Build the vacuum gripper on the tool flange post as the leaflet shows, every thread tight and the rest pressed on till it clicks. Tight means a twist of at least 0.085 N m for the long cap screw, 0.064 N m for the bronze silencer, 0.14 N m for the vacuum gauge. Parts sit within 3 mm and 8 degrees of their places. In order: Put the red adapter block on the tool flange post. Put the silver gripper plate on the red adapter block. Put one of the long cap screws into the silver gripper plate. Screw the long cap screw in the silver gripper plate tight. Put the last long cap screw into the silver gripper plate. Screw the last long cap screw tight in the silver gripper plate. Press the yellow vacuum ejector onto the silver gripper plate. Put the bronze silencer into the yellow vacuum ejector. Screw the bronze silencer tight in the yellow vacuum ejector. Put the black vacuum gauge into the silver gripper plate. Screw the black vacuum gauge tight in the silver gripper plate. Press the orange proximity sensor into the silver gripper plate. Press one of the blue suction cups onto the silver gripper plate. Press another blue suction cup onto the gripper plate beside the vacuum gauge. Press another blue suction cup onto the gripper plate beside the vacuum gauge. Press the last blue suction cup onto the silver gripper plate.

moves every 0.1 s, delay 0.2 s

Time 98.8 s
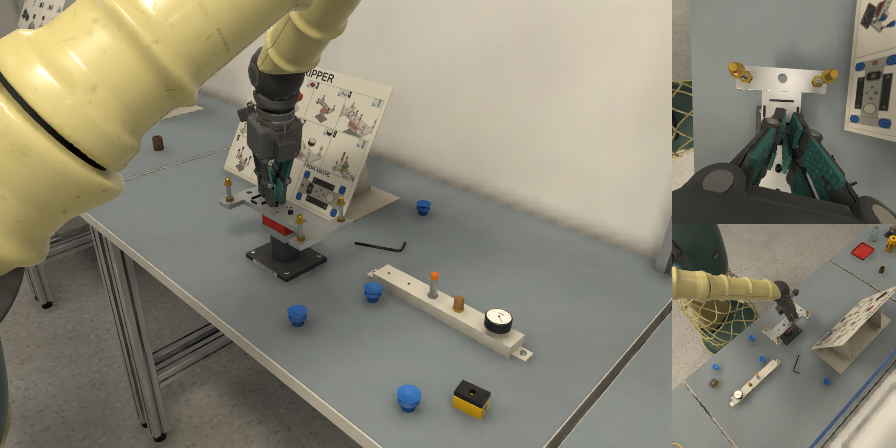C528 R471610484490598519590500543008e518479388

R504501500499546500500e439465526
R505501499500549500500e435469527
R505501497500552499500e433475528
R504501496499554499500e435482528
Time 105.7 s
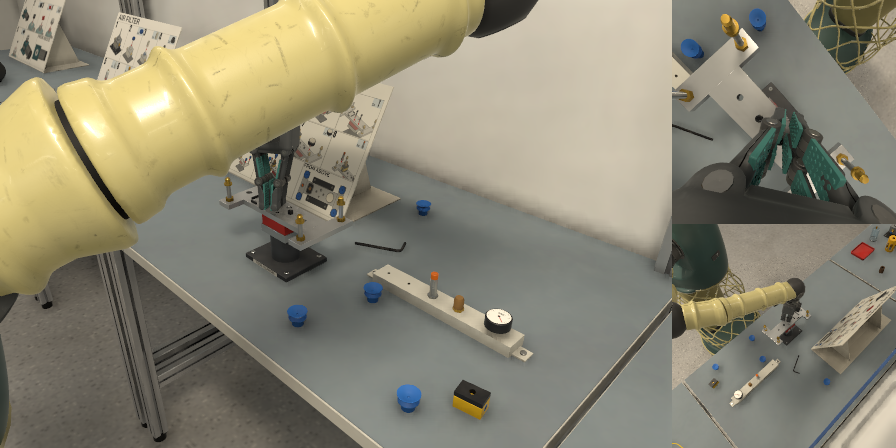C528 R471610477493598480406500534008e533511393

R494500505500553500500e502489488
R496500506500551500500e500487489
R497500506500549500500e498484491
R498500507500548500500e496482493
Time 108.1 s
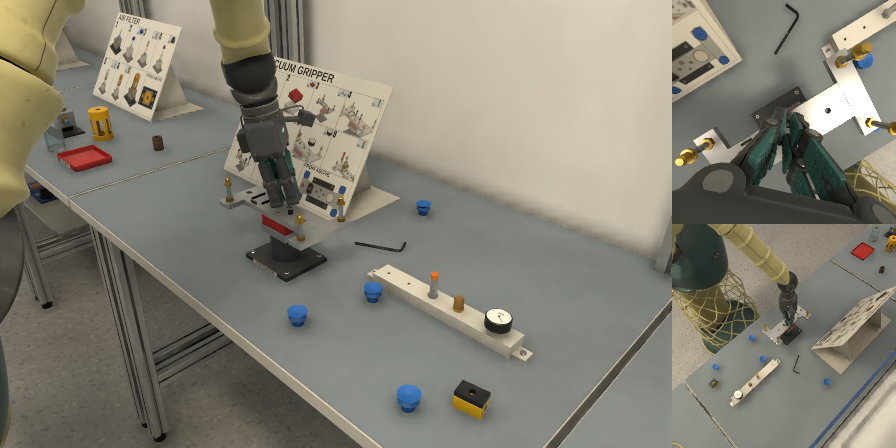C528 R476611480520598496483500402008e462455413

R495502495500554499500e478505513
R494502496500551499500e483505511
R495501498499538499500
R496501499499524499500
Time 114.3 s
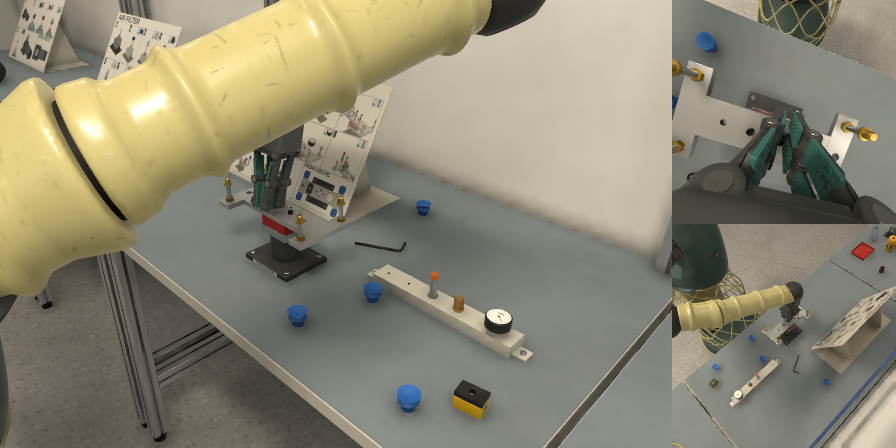C528 R470611478484598486435500576008e534510389

R499500506499549500500e496481493
R500500506499547500500e492477496
R501500505500546500500e489474498
R502500505500545500500e485472501
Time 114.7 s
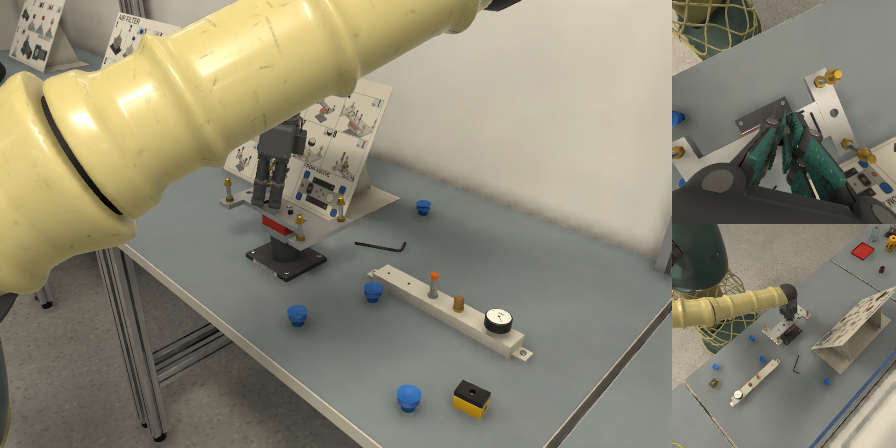C528 R469611481479598502507500600008e534503385

R502500504499544500500e480469506
R503500504499543499500e476466508
R504500503499543499500e471464512
R504500502499543500500e466463514
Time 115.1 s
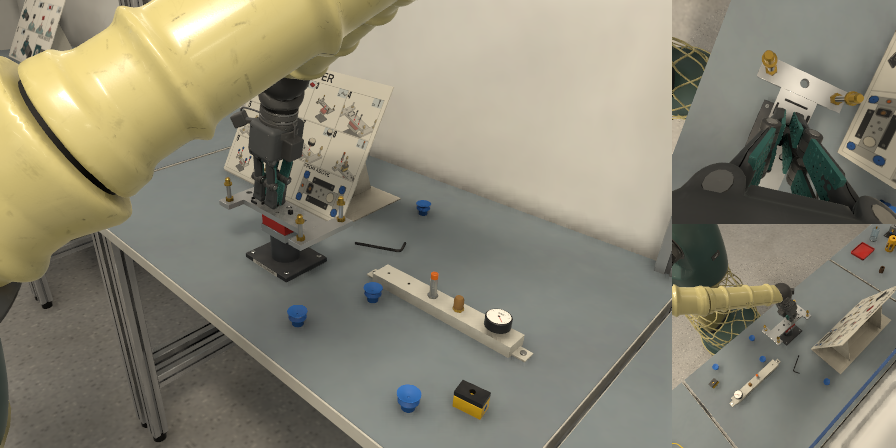C528 R470611483484598515569500572008e528491385

R505500501500543500500e460462517
R505500500499543500500e455463519
R505500499499544500500e451466522
R505500498499546499500e448469523
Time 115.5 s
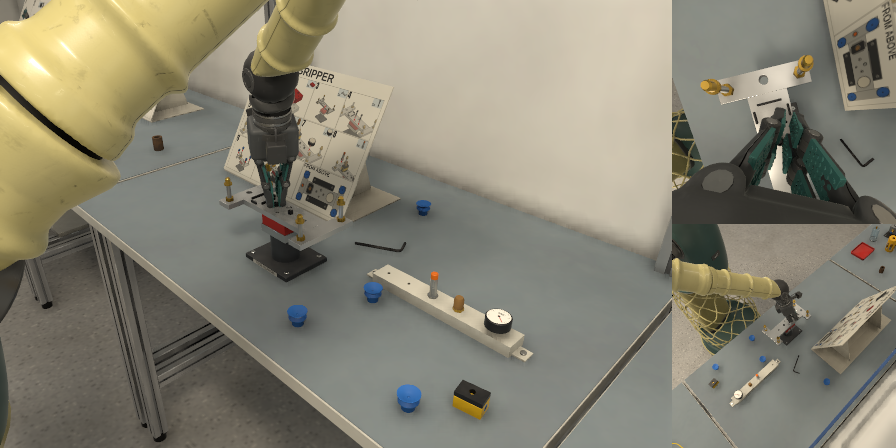C528 R472611484496598522599500514009e513475391

R505500497499547499500e446474525
R505500496499550500500
R504500495499554500500
R503500494499555499500e448488524
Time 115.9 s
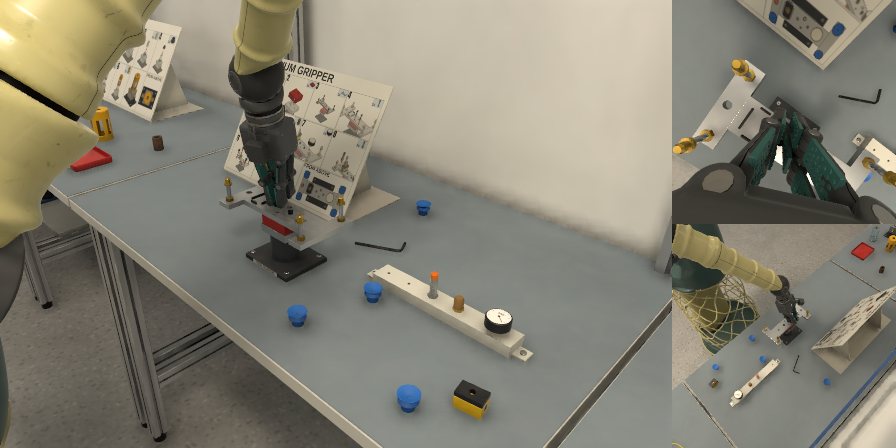C528 R475611484511598519585501448008e491461401

R502499493499556499500e455493521
R500499492500556499500e461497518
R499499492500555499500e467500516
R497499492500556499500e472501515
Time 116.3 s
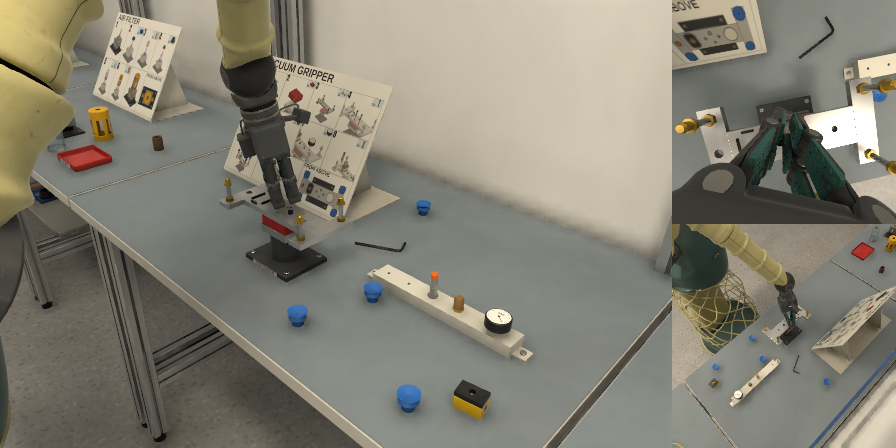C528 R476611481520598503517500401008e470456410

R496499493500556500500e478502513
R495499494500554500500e481503511
R494499496500550499500e484503509
R495499498500538499500
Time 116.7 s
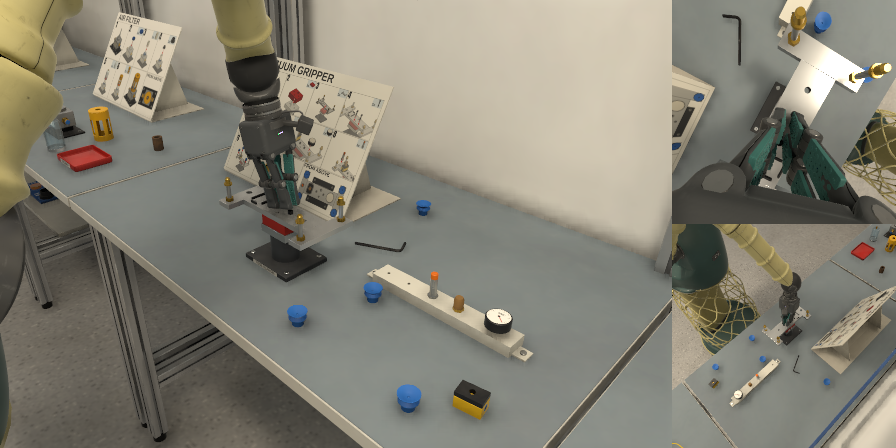C528 R476611478515598487436500424008e458456416

R497499499500525500500
R498499500500513500500
hold
hold
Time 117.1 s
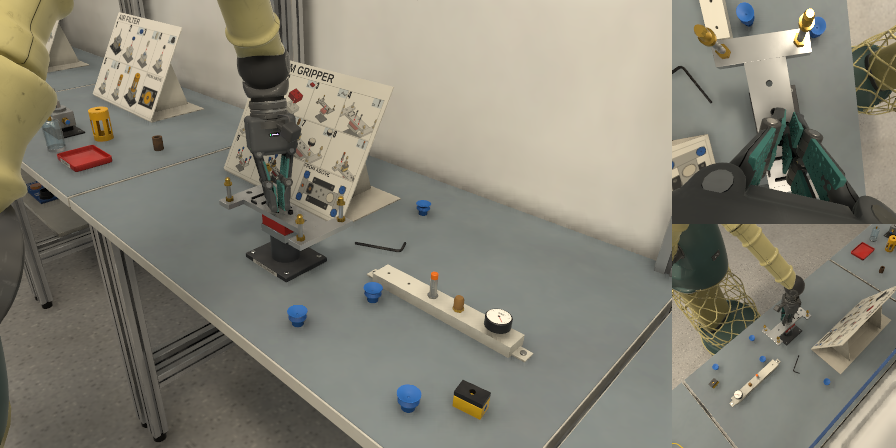C528 R474611477505598480404500473008e453457419

R500500500500499500514
R500500500500498500508
R501499500500491500500
R502500500500482500500
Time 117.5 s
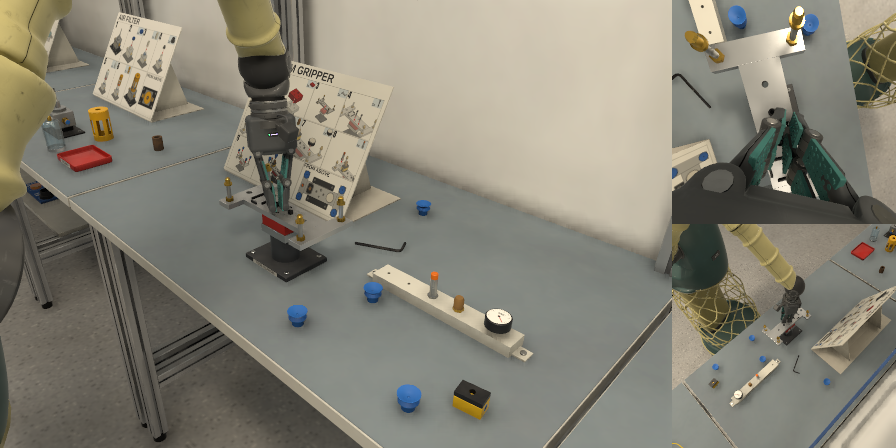C528 R474611477505598479403500476010e453458420

R503499502500468500500e509498494
R504499503500455500500
R505499504500448500500e516496489
R504499506500445500500e520496488
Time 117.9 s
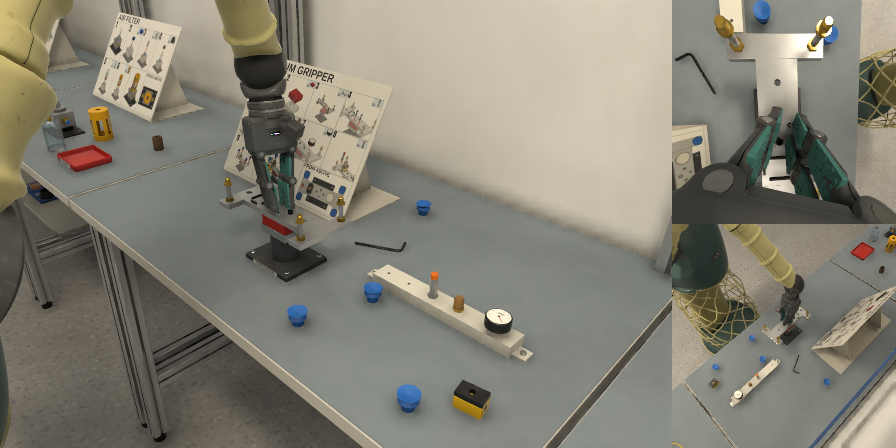C528 R474611477511598482414500449016e455457418

R502500507500444500500e523497487
R501500507501444500500e527498485
R499500507500444500500e532501483
R498500507500445500500e538504482
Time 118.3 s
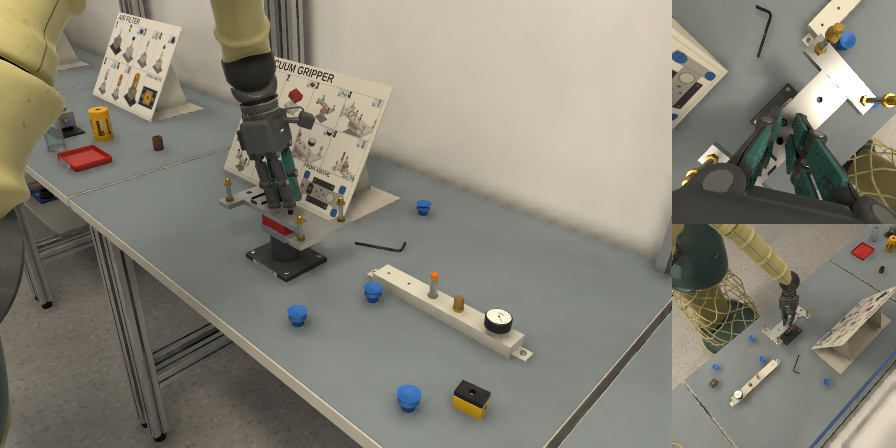C528 R476610480521598495480500402016e463456413

R497500506500445500500e546509479
R495500506500445501500e553514476
R494500504500448501500e556520475
R494500502501450500500e557526475
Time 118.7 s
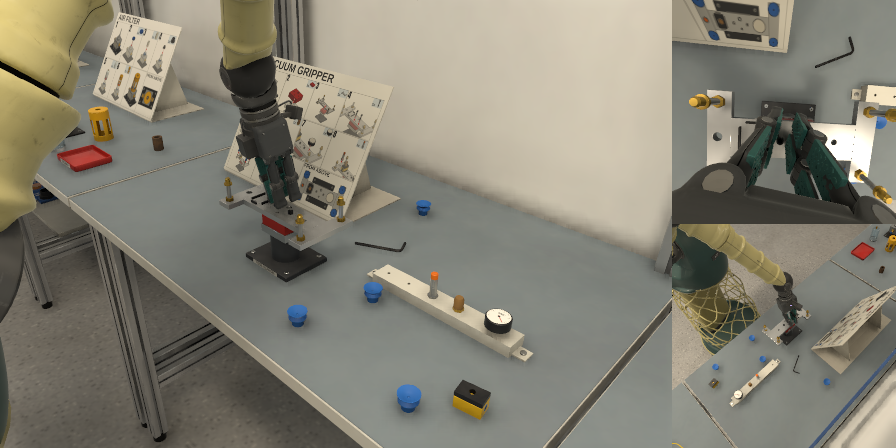C528 R476610483517598512561499421016e480458405

R494500502501453500500
R495500501500456500500
R494500500500457501500e547537480
R494500499500457501500e545540481
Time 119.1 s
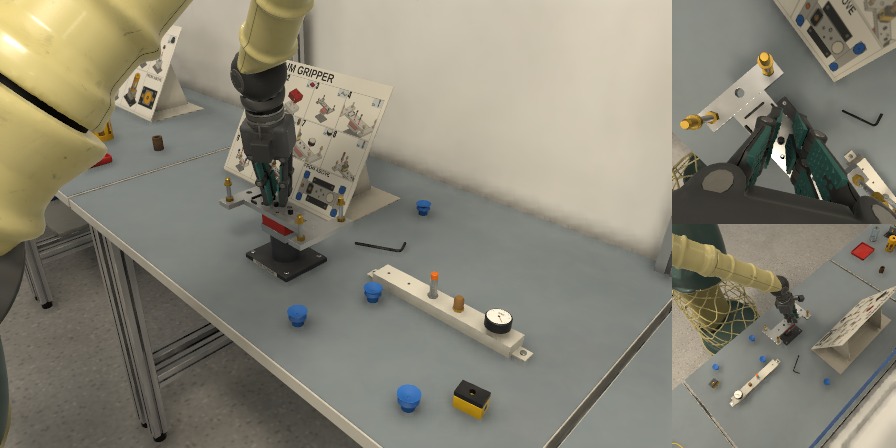C528 R473610484503598521599500487016e504468395

R496501498500457500500e538539484
R495500497500457500500e531537488
R495500496500457500500e526534490
R496500496500457501500e520532495
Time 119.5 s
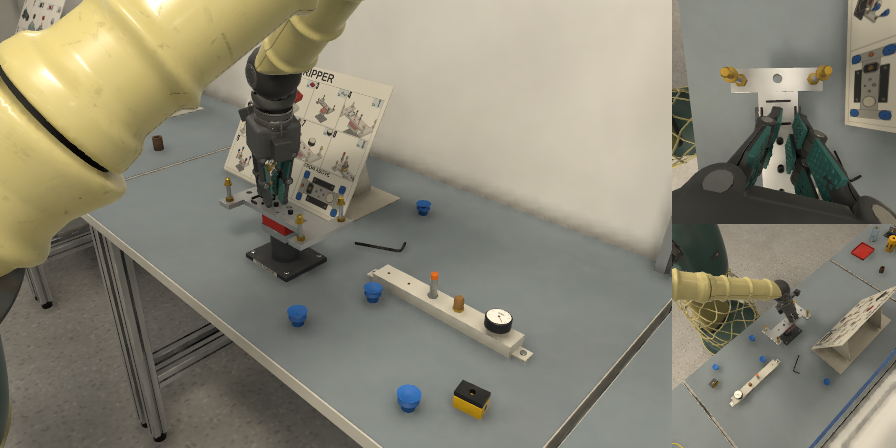C528 R471610484490598518586500551016e523484387

R496501495500455501500e516530498
R497500495500454500500e513527501
R498500495500453500500e509524505
R499500495500452500500e505520507
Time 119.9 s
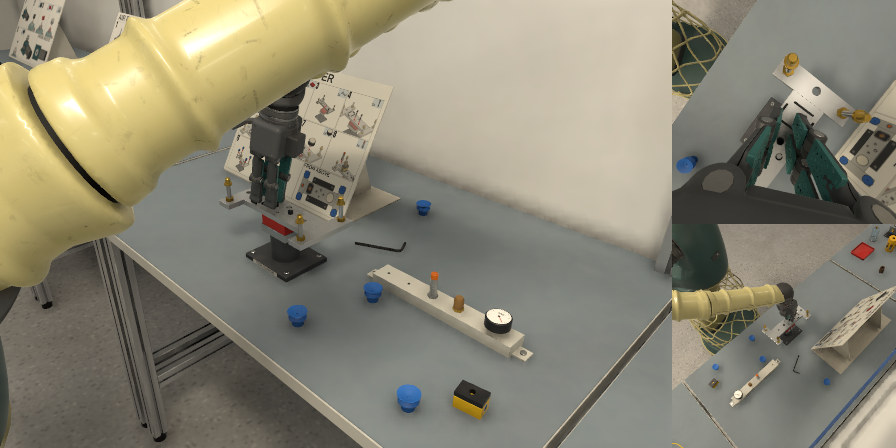C528 R469610482480598507536500593016e532499384

R501501494500451500500e503517508
R503501494500449500500e501515510
R504500495500447500500e499512511
R504500495500447500500e497509512
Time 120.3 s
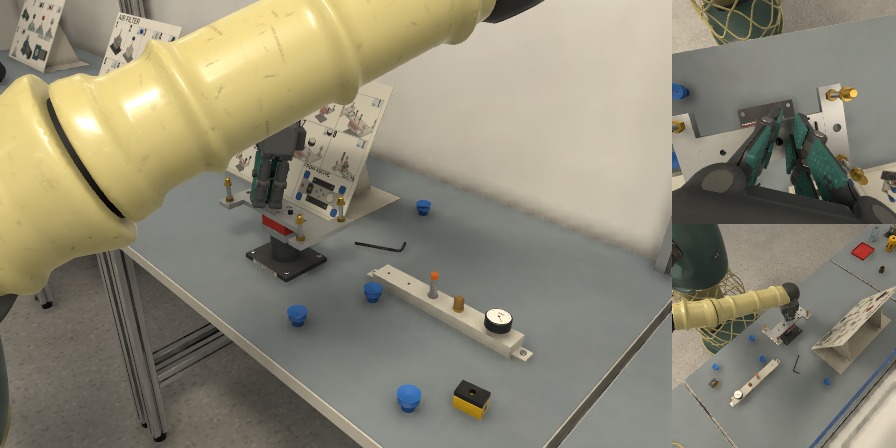C528 R469610479481598492463500593016e535508387

R504500496500447500500e496507512
R505500497500447500500e496506511
R505501498500450499500e496504509
R504501500500463499500e497502506
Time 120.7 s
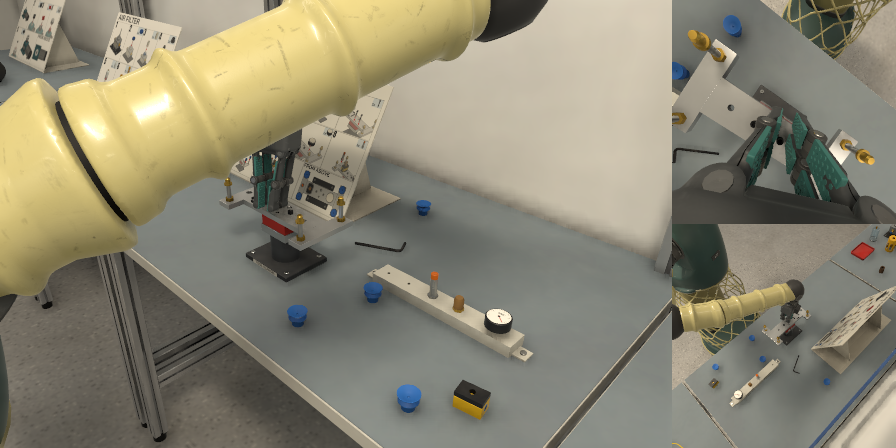C528 R471610477492598481407499537016e534512391

R503501500499477500500
R502500500500488500500
hold
hold
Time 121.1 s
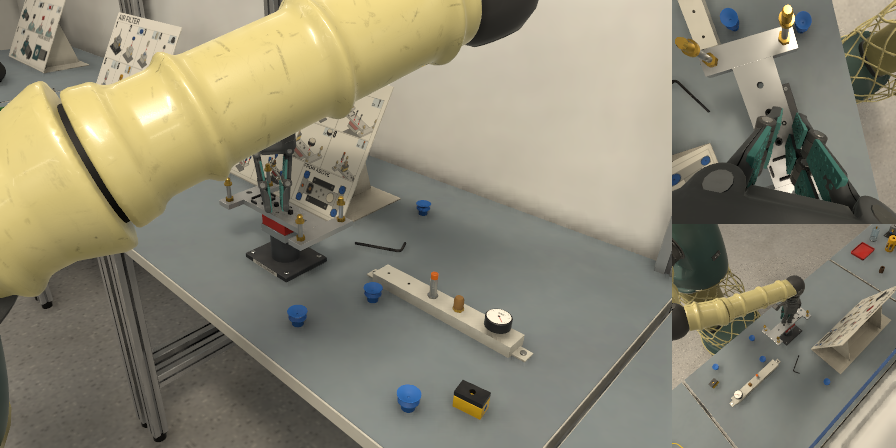C528 R473611477504598479402500480016e533514394

hold
hold
R500500501500500500483
R500500501500502500500
R498500500500509500500
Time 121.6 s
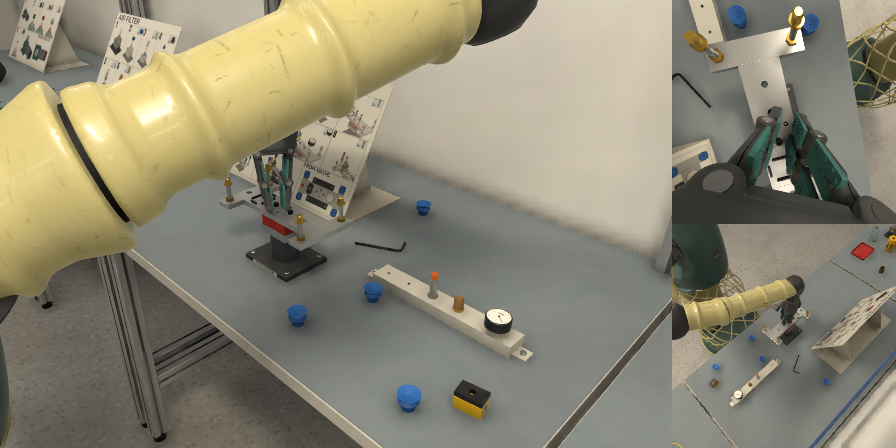C528 R473611477505598480403500476016e533513394

R497500500500517500500
R495500500500532500500e502500497
R493500501500546500500e504501494
R493500502500551500500e504497491
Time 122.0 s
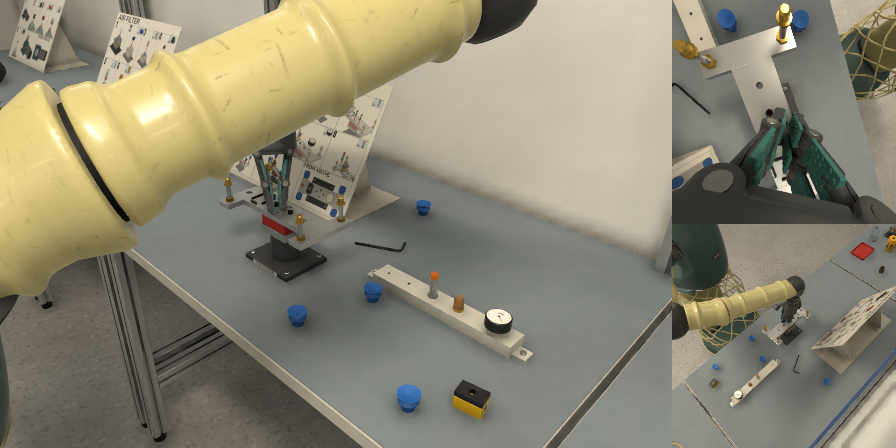C528 R473611477502598479400500490008e533513394

R494501503500552500500e503494490
R494500504500553500500e503492489
R495500505500553500500e502489488
R497500506500552500500e501488489
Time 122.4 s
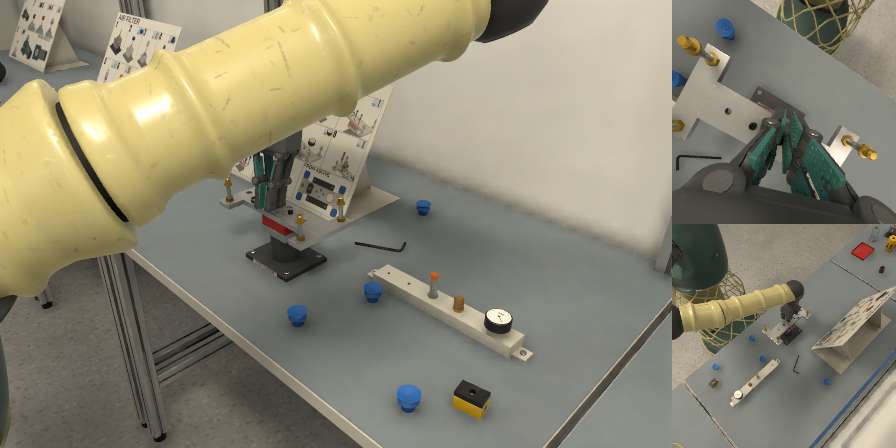C528 R470611478487598484421500561008e534512390

R498500506500550500500e499486490
R499500506500548500500e496482493
R500500505499546500500e493479495
R501500505499545500500e490476498
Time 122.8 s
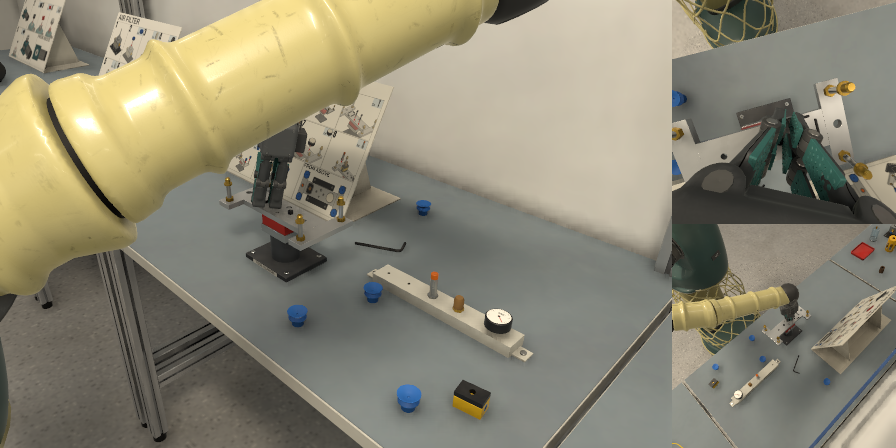C528 R469611480479598498488500599008e535506385

R502500505500544500500e487473500
R503500505500543500500e483470504
R503500504499543500500e478468508
R504500504499543499500e473465511
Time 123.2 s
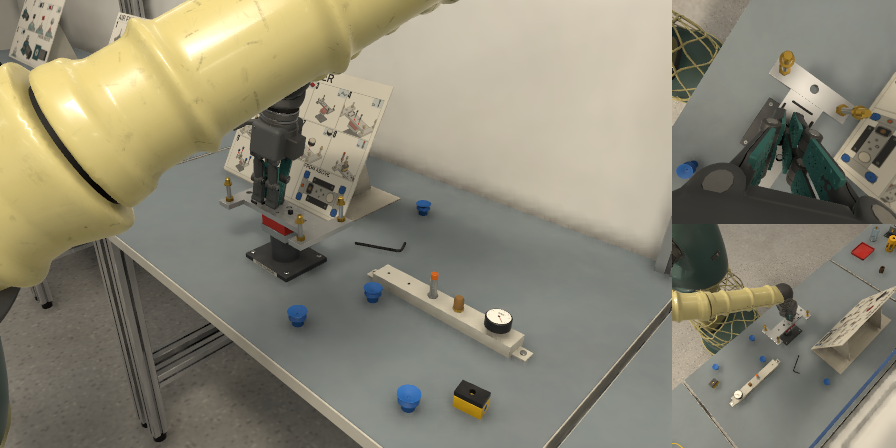C528 R470611483482598512555500583008e531496384

R504501503499543499500
R505501502499543500500
R505501501499543500500e460465518
R505501500499543500500e456468520
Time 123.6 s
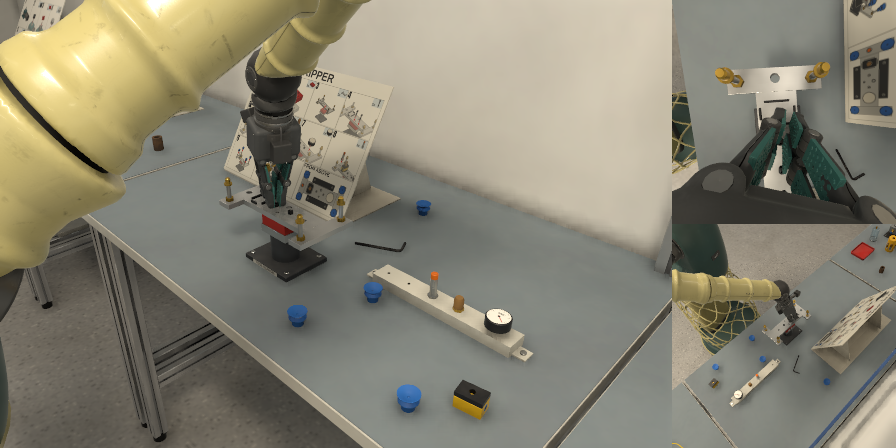C528 R471611484493598520595500532008e519481389

R505501499500545499500e452470522
R505501498500547499500
R505501496499550500500
R505501495499554500500e448481525
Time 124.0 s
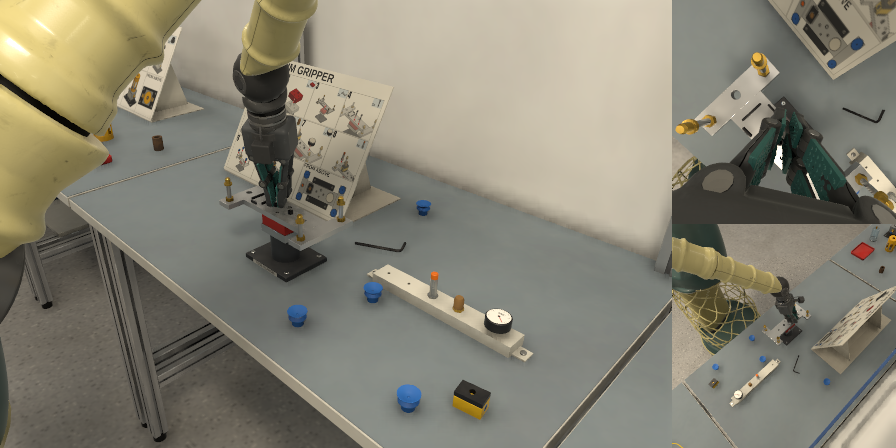C528 R474611484507598520594501466008e500466397

R504501494499556499500e450486524
R502501493500556499500e455491522
R501501493500556499500e461495519
R500501493499556499500e466498518
